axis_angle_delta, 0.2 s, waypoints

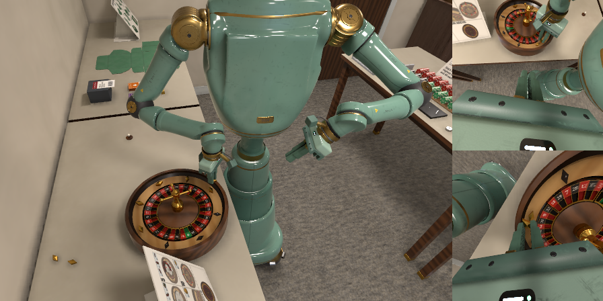R 215 -191 954, -1 -1 -100, 85 -52 0, 13. L 309 45 1137, -9 -65 -75, -99 15 0, 4. Base. Camera 913 -245 1754, -72 11 -68, 12 99 3

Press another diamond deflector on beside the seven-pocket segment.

right position: 8.2 1.0 0.0; rotation: 0.00 0.00 -1.00 4.0; gripper: 0.0
left position: 0.0 0.0 -0.1; gripper: 0.7
base: 0.0 0.0 0.0
